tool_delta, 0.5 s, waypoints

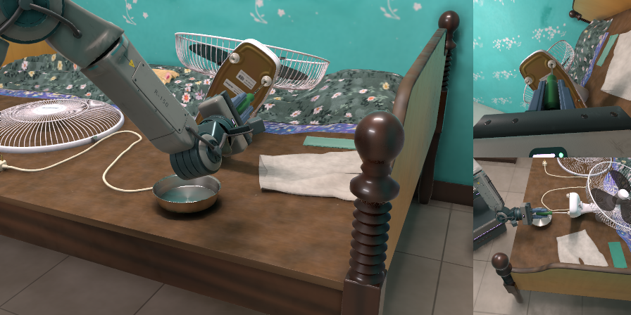R 8 297 982, 37 -12 92, 43 90 -6, 20. Camera 1007, -1 39 92, 100 2 0

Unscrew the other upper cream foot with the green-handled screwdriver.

R498498502495498374480
